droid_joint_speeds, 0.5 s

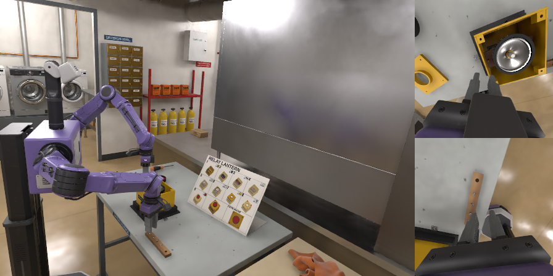R joints 127 71 38 115 -62 -84 -74, 440 -341 110, 0 0 -100, -70 -72 0, 26. L joints 139 4 38 103 -21 -57 60, 457 42 175, 1 -1 -100, -16 -99 1, 22. Torso joints 743. Base. Camera 300 -1344 809, 32 90 -28, 95 -31 8

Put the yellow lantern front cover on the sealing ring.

[0.00, 0.00, 0.00, 0.00, 0.00, 0.00, 0.00, 0.72, 0.32, 0.54, -0.51, 0.62, -0.43, 0.27, -0.25, 0.77, 0.001, 0.000, 0.000, 0.000]
